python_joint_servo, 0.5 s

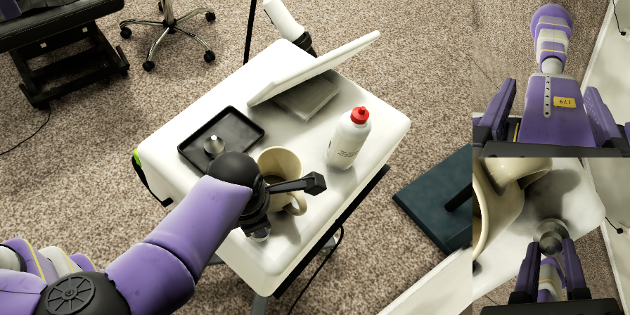R joints 107 47 -124 82 -87 60 -131, 447 -256 1073, 23 -6 -97, -26 -97 0, 22. L joints 135 20 -82 82 -50 115 -106, 275 37 1378, 0 0 -100, 0 -100 0, 68. Torso joints 505. Camera 276 -423 1646, 31 42 -85, 83 -55 3
right.servo_j([1.866, 0.821, -2.160, 1.424, -1.519, 1.042, -2.290])
right.gripper.move(0.022)
left.servo_j([2.348, 0.345, -1.424, 1.424, -0.874, 2.010, -1.848])
left.gripper.move(0.068)
torso.move(0.505)

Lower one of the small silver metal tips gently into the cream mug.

right.servo_j([2.040, 0.775, -2.114, 1.356, -1.391, 1.245, -2.370])
right.gripper.move(0.000)
left.servo_j([2.348, 0.346, -1.424, 1.422, -0.875, 2.011, -1.850])
